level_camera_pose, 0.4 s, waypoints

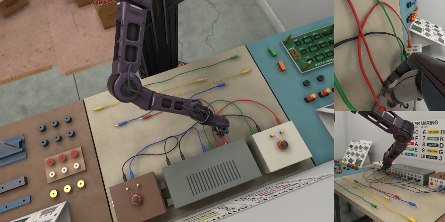R 176 928 248, 21 79 -58, 94 1 34, 0, tips 13 33 104, 14 47 105, 5 37 57, -8 33 51, -18 33 46. Base. Camera 965, -5 93 36, 100 5 0
R544732312521579442594501534000t500500500i500500500m500500500r500500500l500500500 B500500500

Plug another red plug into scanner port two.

R544732311t501510497i502490497m501500496r499501497l500501498
